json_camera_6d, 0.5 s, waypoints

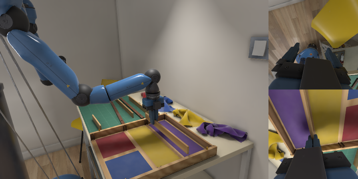R 97 155 895, 6 95 30, -91 18 -37, 7. L -604 -35 1601, 6 95 31, 100 -6 0, 94. Base. Camera 1286, -7 -95 -31
{"right": {"position": [0.097, 0.155, 0.895], "rotation": [0.403, 0.249, -0.881, -0.913, 0.177, -0.368], "gripper": 0.007}, "left": {"position": [-0.604, -0.035, 1.601], "rotation": [-0.023, -0.311, 0.950, 0.998, -0.065, 0.004], "gripper": 0.094}, "base": [0.000, 0.000, 0.000]}

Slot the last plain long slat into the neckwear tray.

{"right": {"position": [0.097, 0.162, 0.898], "rotation": [0.396, 0.252, -0.883, -0.916, 0.178, -0.360], "gripper": 0.000}, "left": {"position": [-0.603, -0.035, 1.601], "rotation": [-0.023, -0.310, 0.950, 0.998, -0.065, 0.004], "gripper": 0.094}, "base": [0.000, 0.000, 0.000]}
